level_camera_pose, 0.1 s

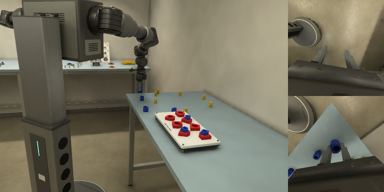R -7 448 1549, 1 100 0, 26 0 97, 28. L -700 353 1589, 0 100 0, -12 0 99, 56. Base. Camera 1357, 1 31 95, 100 -4 0
R498612637501600500526500597028 L325588647500600500488500599056 B500500500

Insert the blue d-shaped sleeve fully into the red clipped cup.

R503608625500600500507500600024
